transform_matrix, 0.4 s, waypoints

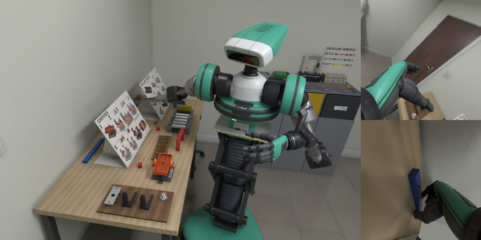R -229 -867 852, -78 -8 -62, 11 -99 -1, 21, tips 15 22 124, 15 72 125, 6 43 74, -10 41 66, -21 39 60. L 460 78 1226, 9 -99 -10, -100 -9 -2, 96, tips 15 12 123, 21 -106 124, 4 -106 125, -13 -107 122, -28 -104 102. Base. Camera 1220 138 1686, -82 -33 -47, -39 92 3
right matrix: 0.613 0.105 -0.783 -0.229 0.072 -0.994 -0.077 -0.867 -0.787 -0.009 -0.617 0.852; gripper: 0.021; thumb: 0.015 0.022 0.124; index: 0.015 0.072 0.125; middle: 0.006 0.043 0.074; ring: -0.010 0.041 0.066; little: -0.021 0.039 0.060
left matrix: -0.015 -0.996 0.089 0.460 -0.106 -0.087 -0.991 0.078 0.994 -0.024 -0.104 1.226; gripper: 0.096; thumb: 0.015 0.012 0.123; index: 0.021 -0.106 0.124; middle: 0.004 -0.106 0.125; ring: -0.013 -0.107 0.122; little: -0.028 -0.104 0.102
base: 0.000 0.000 0.000

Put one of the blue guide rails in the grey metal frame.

right matrix: 0.615 0.105 -0.782 -0.230 0.072 -0.994 -0.076 -0.867 -0.785 -0.009 -0.619 0.849; gripper: 0.012; thumb: 0.015 0.030 0.124; index: 0.016 0.063 0.125; middle: 0.007 0.043 0.074; ring: -0.010 0.041 0.067
